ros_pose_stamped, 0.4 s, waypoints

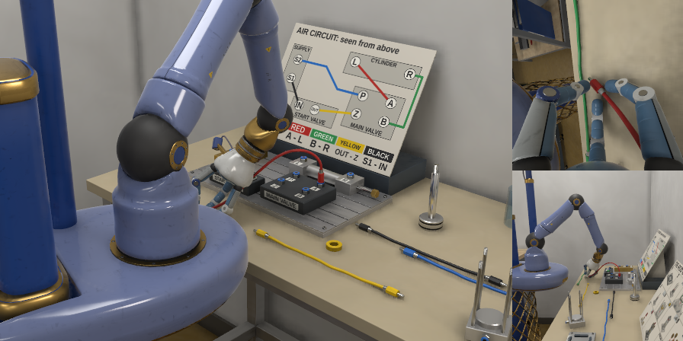R 270 265 21, -54 23 -81, 74 -33 -59, 26, tips 0 -21 146, 18 10 147, -19 10 146. Base. Camera -334 -1049 731, 44 80 -40, 87 -49 0
pose: {position: {x: 0.2697, y: 0.2646, z: 0.0214}, orientation: {x: -0.796, y: -0.520, z: 0.173, w: 0.257}}
gripper: {position: 0.0263}
thumb: {thumb_x: 0.0000, thumb_y: -0.0210, thumb_z: 0.1464}
index: {index_x: 0.0183, index_y: 0.0104, index_z: 0.1468}
middle: {middle_x: -0.0187, middle_y: 0.0104, middle_z: 0.1462}
base: {forward: 0.0000, left: 0.0000, turn_left: 0.000}

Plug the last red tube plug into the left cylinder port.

pose: {position: {x: 0.2688, y: 0.2651, z: 0.0194}, orientation: {x: -0.796, y: -0.520, z: 0.172, w: 0.257}}
gripper: {position: 0.0208}
thumb: {thumb_x: 0.0000, thumb_y: -0.0175, thumb_z: 0.1464}
index: {index_x: 0.0148, index_y: 0.0080, index_z: 0.1465}
middle: {middle_x: -0.0157, middle_y: 0.0093, middle_z: 0.1461}
base: {forward: 0.0002, left: 0.0003, turn_left: 0.000}
